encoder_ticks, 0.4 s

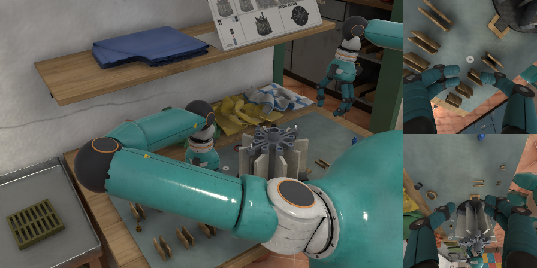R joints 102 94 -52 117 118 -90 -128, 428 -252 193, 0 26 -97, -100 0 0, 53, tips 0 -36 145, 12 35 146, -12 35 146. L joints 125 83 -92 127 -77 79 -76, 412 211 94, 0 0 -100, -82 -58 0, 32, tips 0 25 129, 12 -24 130, -12 -24 130. Torso joints 381. Base. Camera -257 574 753, 74 -41 -53, -51 -86 -6
3208,3121,1452,3374,3396,1030,589,53,0,-36,145,12,35,146,-12,35,146,3475,2988,1004,3497,1172,2945,1188,32,0,25,129,12,-24,130,-12,-24,130,381,0,0,2048

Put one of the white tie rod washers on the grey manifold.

3208,3121,1452,3373,3396,1029,589,54,0,-36,145,12,36,146,-12,35,146,3438,2981,1013,3501,1143,2933,1002,32,0,25,129,12,-24,130,-12,-23,131,380,0,0,2048
